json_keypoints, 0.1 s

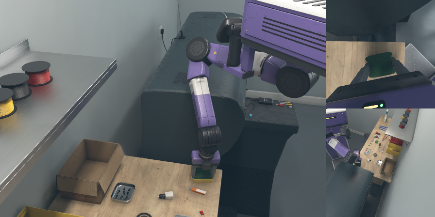R 509 223 20, 23 -13 -97, -51 -86 0, 71. Camera -339 971 1003, 73 -47 -50, -54 -84 1
{"arm": {"points": [481.9, 238.4, 136.0, 532.1, 261.8, 20.3, 486.1, 183.6, 20.0]}}

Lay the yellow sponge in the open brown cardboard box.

{"arm": {"points": [494.4, 250.0, 134.9, 543.3, 271.5, 18.6, 498.4, 195.2, 19.4]}}
